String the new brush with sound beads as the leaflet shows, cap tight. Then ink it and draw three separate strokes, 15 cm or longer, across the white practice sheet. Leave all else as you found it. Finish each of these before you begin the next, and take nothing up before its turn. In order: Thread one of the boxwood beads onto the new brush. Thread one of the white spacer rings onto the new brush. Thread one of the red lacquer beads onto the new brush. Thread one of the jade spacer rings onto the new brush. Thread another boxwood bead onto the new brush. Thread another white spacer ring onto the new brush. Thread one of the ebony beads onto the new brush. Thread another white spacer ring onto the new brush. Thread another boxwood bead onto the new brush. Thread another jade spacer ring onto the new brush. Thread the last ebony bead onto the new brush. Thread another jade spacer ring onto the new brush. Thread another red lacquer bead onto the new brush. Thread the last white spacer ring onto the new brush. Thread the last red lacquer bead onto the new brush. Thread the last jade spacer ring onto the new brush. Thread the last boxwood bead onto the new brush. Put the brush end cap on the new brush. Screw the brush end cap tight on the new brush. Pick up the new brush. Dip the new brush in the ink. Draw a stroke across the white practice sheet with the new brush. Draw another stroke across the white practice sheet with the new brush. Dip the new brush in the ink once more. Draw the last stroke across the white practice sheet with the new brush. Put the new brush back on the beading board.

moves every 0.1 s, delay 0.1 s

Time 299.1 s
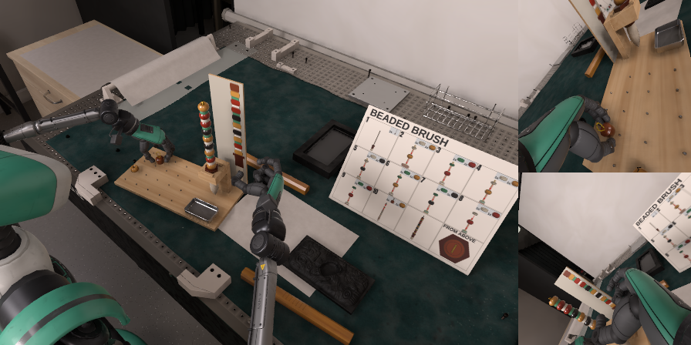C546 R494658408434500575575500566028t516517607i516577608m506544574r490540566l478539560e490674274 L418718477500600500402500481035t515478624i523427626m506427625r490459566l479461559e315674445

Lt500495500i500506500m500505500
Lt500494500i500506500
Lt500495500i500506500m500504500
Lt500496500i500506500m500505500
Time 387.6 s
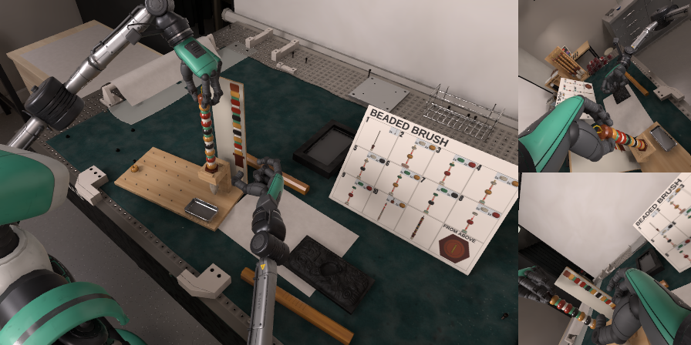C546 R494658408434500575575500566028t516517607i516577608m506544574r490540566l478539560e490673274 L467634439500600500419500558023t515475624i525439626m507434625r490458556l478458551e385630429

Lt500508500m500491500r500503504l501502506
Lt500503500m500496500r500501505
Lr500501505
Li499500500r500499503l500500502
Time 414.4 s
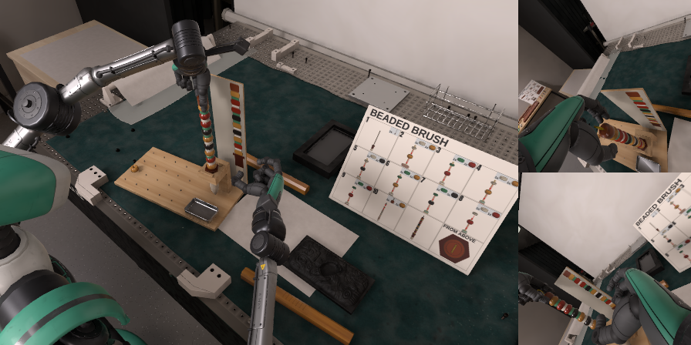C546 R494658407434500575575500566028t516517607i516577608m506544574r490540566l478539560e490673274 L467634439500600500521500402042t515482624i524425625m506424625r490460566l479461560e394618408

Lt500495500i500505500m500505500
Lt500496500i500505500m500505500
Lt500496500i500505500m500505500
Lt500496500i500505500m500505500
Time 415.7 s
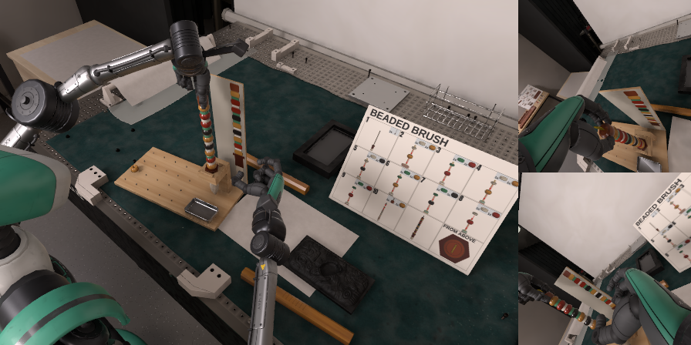C546 R494658407434500575575500566028t516517607i516577608m506544574r490540566l478539560e490673274 L467634439500600500511500401017t515470624i524438625m506438625r490460563l479461557e390616412

L499499500500519499500e479494517
L499499500500519499500r500500497l500500498e481497517
L499498500500518500500r500499497l500500498
L499498500500518500500
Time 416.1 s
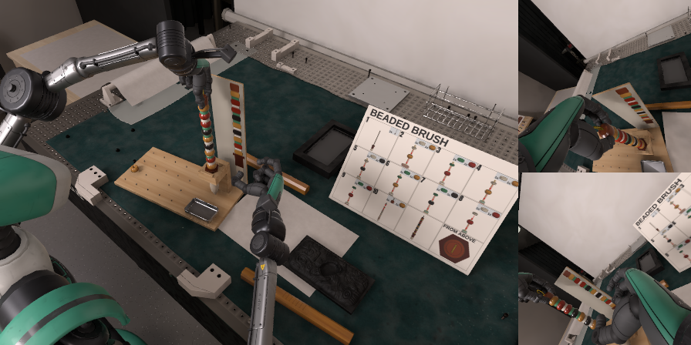C546 R494658408434500575575500566028t516517607i516577608m506544574r490540566l478539560e491673274 L467634439500600500484500401017t516470624i523438625m505438625r490460560l479461554e382615419

L499498500500518500500
L499499500500519500500t502471488m501514494r500499498l500499499
L500499499500519499500
L500499499500518499500
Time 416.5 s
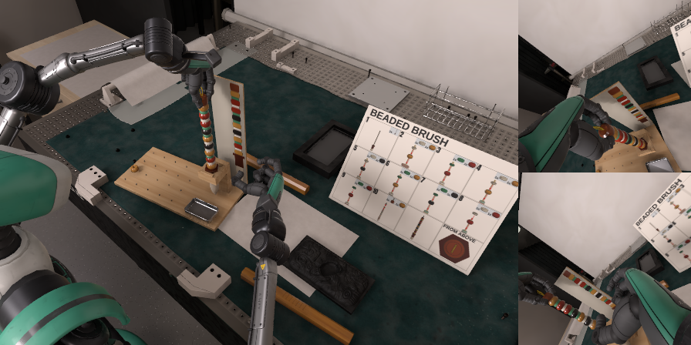C546 R494658407434500575575500566028t516517607i516577608m506544574r490540566l478539560e491673274 L467634439500600500459500409017t516470624i523438625m506438625r490459557l479460552e376616425

L500499499500518500500t501471488r500499499l500499499
L500499499499519500500e489503510
L499499500499519500500
L499499500500518500500
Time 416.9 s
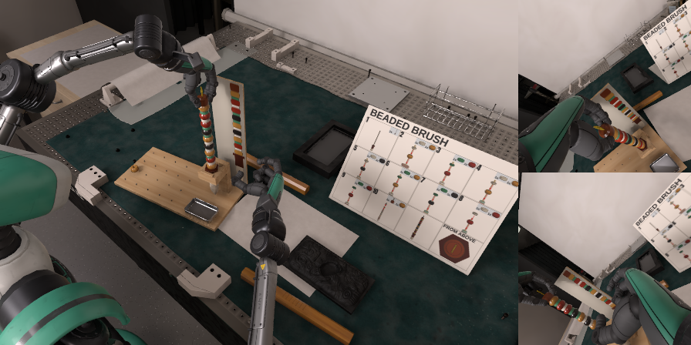C546 R494658408434500575575500566028t516517607i516577608m506544574r490540566l478539560e490673274 L467634439500600500436500423017t515470624i523438625m506438625r490458556l478459551e372617429

L499499499500518500500
L500499499500519500500
L500499499500519500500
L500499500500518499500
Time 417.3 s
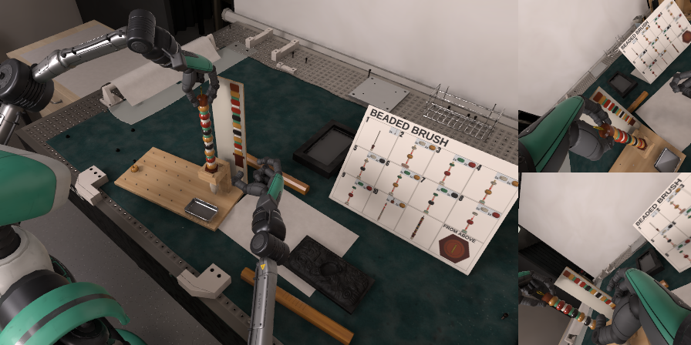C546 R494658408434500575575500566028t516517607i516577608m506544574r490540566l478539560e490673274 L467634439500600500418500443017t515470624i523438625m506438625r490458556l478459551e369621433

L499499500499518499500
L499499500499518500500
L499499499500519500500e499505504
L500499498500519500500
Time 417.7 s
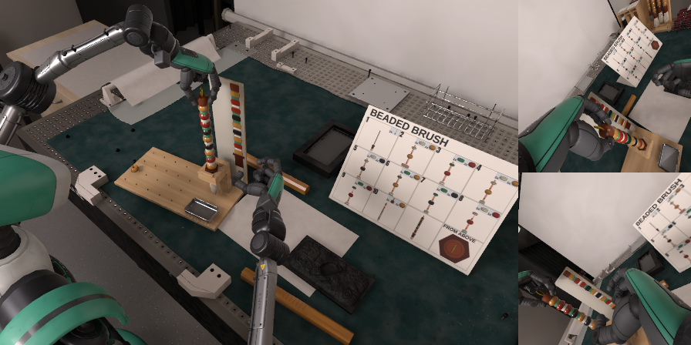C546 R494658408434500575575500566028t516517607i516577608m506544574r490540566l478539560e490673274 L467634439500600500406500466017t515470624i523438625m506438625r490458556l478459551e368624436

L499499499500518500500
L500499499500518500500
L500499500500519500500
L500499500499519500500
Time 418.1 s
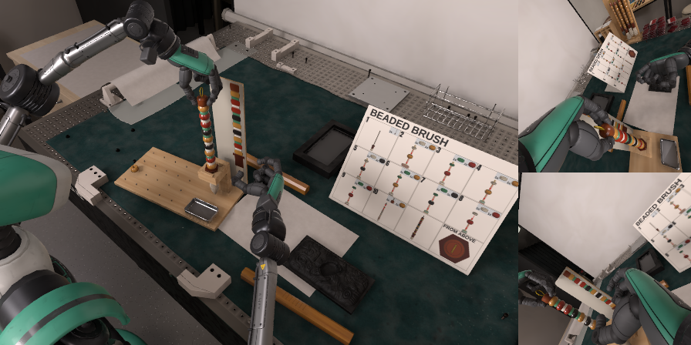C546 R494658408434500575575500566028t516517607i516577608m506544574r490540566l478539560e490673274 L467634439500600500400500492017t516470624i523438625m506438625r490458556l478459551e370627437

L499499500499519500500
L499499499500519500500
L499499500500519500500t498471488i498516494r500499499
L500500500500518500500
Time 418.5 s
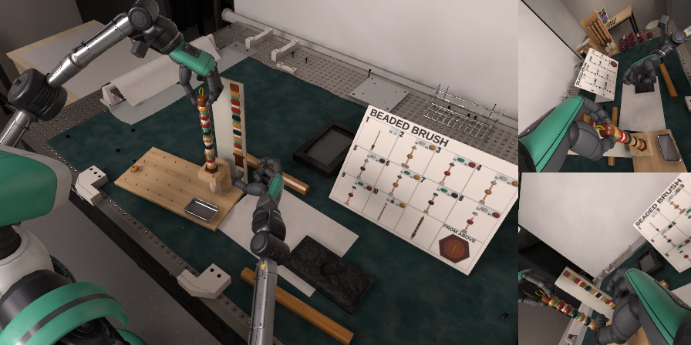C546 R494658408434500575575500566028t516517607i516577608m506544574r490540566l478539560e490673274 L467634439500600500403500522017t518470624i523437625m506439625r490457556l478459551e374630436

L499500499500518500500
L499500499500519500500
L499500499500519500500t495471488
L500500499500517500500
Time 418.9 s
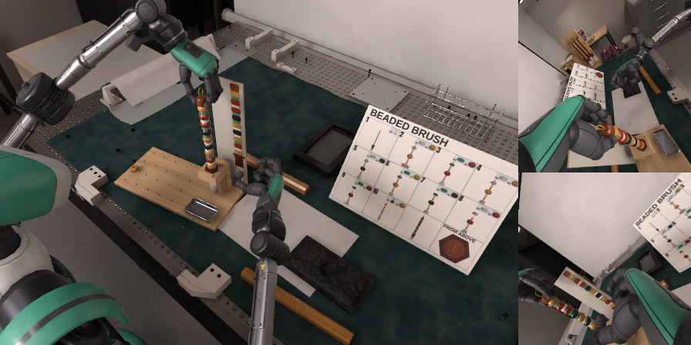C546 R494658408434500575575500566028t516517607i516577608m506544574r490540566l478539560e490673274 L467634439500600500410500544016t520470624i523437625m506440625r490457556l478459551e380630433

L500500499500514500500
L499499499500509500500t494471488m500510495
hold
hold
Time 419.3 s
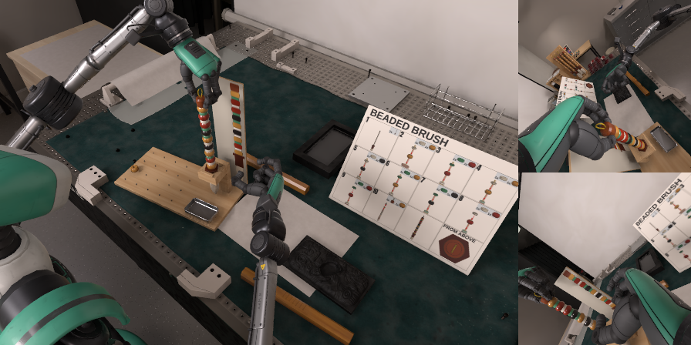C546 R494658408434500575575500566028t516517607i516577608m506544574r490540566l478539560e491673274 L467634439500600500419501558009t507465622i524437625m506444623r490457556l478459551e384630430

Lt507479493i498519494m499506498
Lt509490497i500504499m499506498
Lt508495499i500500501m499506498
Lt507493498i499501501m500508497
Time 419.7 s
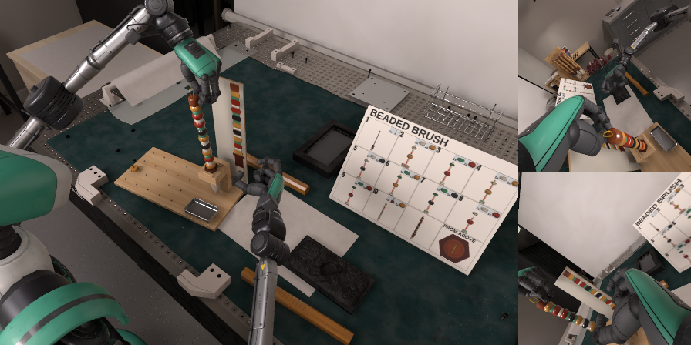C546 R494658407434500575575500566028t516517607i516577608m506544574r490540566l478539560e491673274 L467634439500600500419501558000t510453619i522451621m506444623r490457556l478459551e384630430

L499500500t507488495i499504499m500510496
L500500500500498500500t507484493i499507497m499513494
L501500501500495500500t507484493i499507497
L502500502500491500500t504507505i502492503m500503501r500503510l501502509e493498505
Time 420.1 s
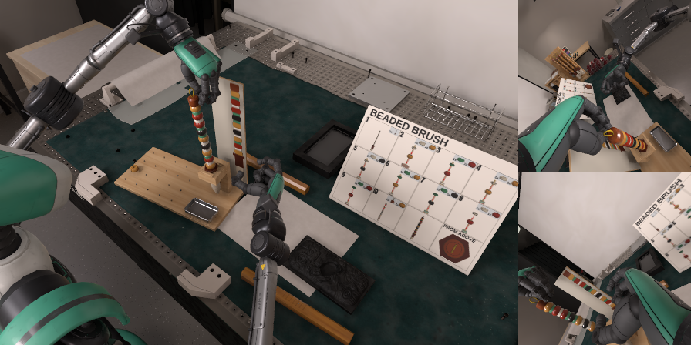C546 R494658408434500575575500566028t516517607i516577608m506544574r490540566l478539560e491673274 L467634439500600499417501556000t511452619i522452622m505445624r490457556l478459551e384630430

L504500503500488500500t504507505e491497505
L504499503500486500500t504505504i501492503m501504501
L505500503500485500500t503499500i500501500m500503498l500500501
L504500503500484500500t503485494i498509497m499508495r500500498l500500498
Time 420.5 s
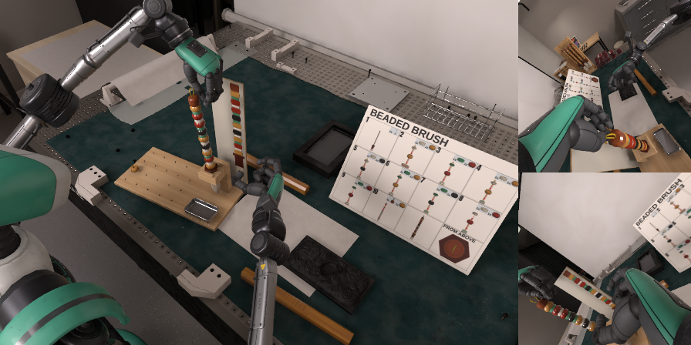C546 R494658407434500575575500566028t516517607i516577608m506544574r490540566l478539560e490673274 L469634440500600500409500542000t514458624i524444625m506447626r490460565l479461560e380629432

L504500503501484500500t504475487i497515494m499513492r500500497
L504500503501485500500t504474486i497514494m499514492r500500497l501500497
L504499502500486500500t504476487m498513493r500500497
L504499502500486499500i497512495r500500497l501500498
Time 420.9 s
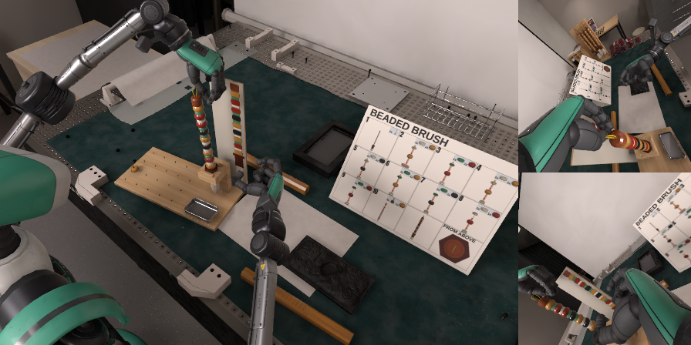C546 R494658408434500575575500566028t516517607i516577608m506544574r490540566l478539560e490673274 L471634441500600500402500521000t515452622i524448624m505449624r490460562l479461557e378628433

L503499502500486499500t504479489r500500497l500500498
L501499505500486500500t504482490m502505497r500500497l500500498
L500498508500487500500r500499497l500500498
L500498506500492500500m501505497l500499498
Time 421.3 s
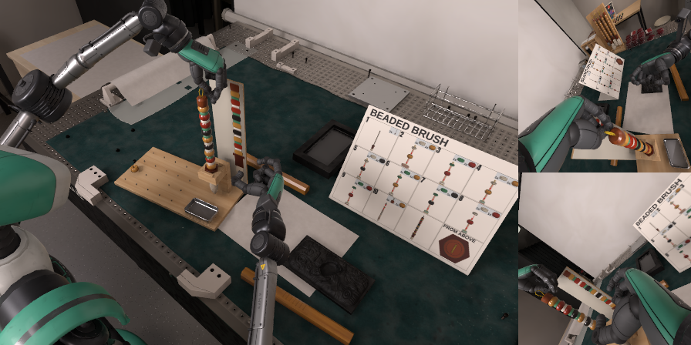C546 R494658408434500575575500566028t516517607i516577608m506544574r490540566l478539560e490673274 L472634443500600500400500499000t516448620i524446625m506455621r490460558l479461554e376627434

Lt502482490l500499498
Li496515494r499499499
Ll500499499
L499499500t502483490i496514493
L499495502500499500500t501494496i498506496m500495501r500500501l500500501
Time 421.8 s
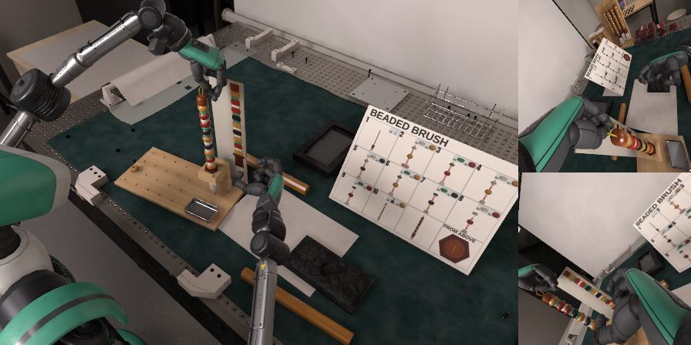C546 R494658408434500575575500566028t516517607i516577608m506544574r490540566l478539560e490673274 L472634444500600500400500496000t516448620i524446626m505456620r490459557l479459552e376627434

L498490503500497500500t500517503i501490500m501479505r500501506l501502503
L496487503500494500500t499533504i501484500m501474505r500501505l500501504
L494487502500492500500t498535505i501483500m501471505l500501503
L491490500500489500500i500486500m500483501r500500502l500500502e489490499
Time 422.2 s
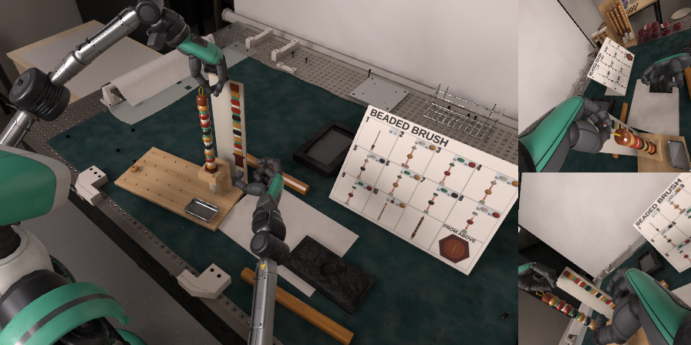C546 R494658407434500575575500566028t516517607i516577608m506544574r490540566l478539560e490673274 L471629445500600499401500489029t515475624i524430625m506431625r490460562l478460555e376625432

L490494497501486500500r500500502l500500502
L490498494501485500500r500500502
L492498492500484500500r500500502l500500502
L495500491500483500500r500500502
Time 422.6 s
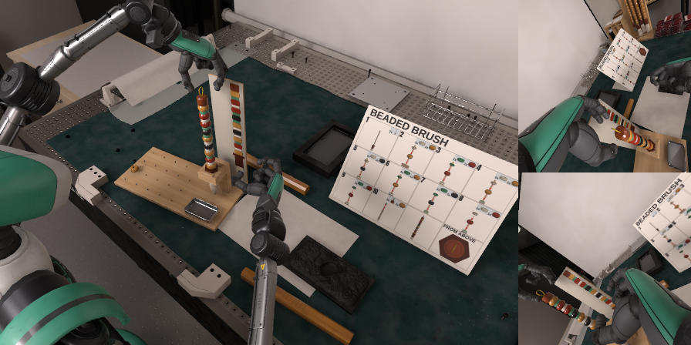C546 R494658408434500575575500566028t516517607i516577608m506544574r490540566l478539560e491673274 L467628444500600500404501471046t515484624i524423625m506423625r490460564l478460557e370621433

L498502490500483500500r500500502l501500502
L501505491500483500500
L502506492500483501500
L502507495500484501500
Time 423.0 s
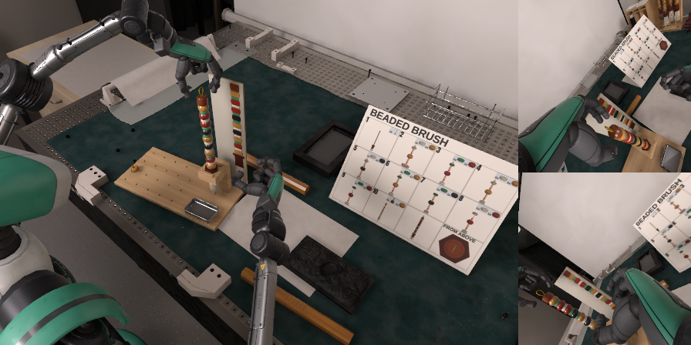C546 R494658408434500575575500566028t516517607i516577608m506544574r490540566l478539560e491673274 L467629440500600500416500446046t515484624i524423625m506423625r490460566l479461559e370619431

L502508497500486500500
L501508499500487500500
L500508500500488500500e501495496
L499505500500492500500
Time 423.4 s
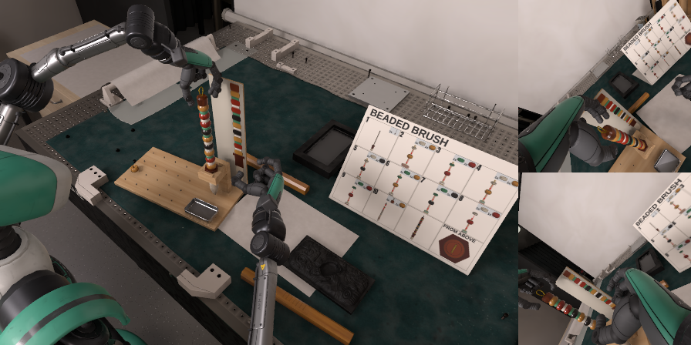C546 R494658408434500575575500566028t516517607i516577608m506544574r490540566l478539560e490673274 L467632439500600500427500432046t515484624i524423625m506423625r490460566l479461560e371618430

L499502500500496500500
hold
L500500500
hold
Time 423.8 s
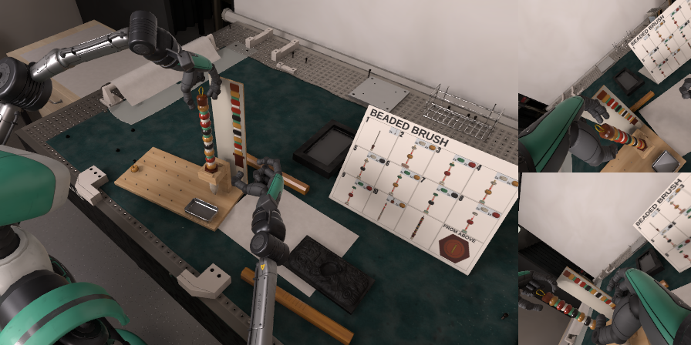C546 R494658407434500575575500566028t516517607i516577608m506544574r490540566l478539560e490673274 L467634439500600500431500428046t515484624i524423625m506423625r490460566l479461560e371617429

hold
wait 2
Lt500495500i500505500m500504500
hold
Lt500495500i500505500m500504500
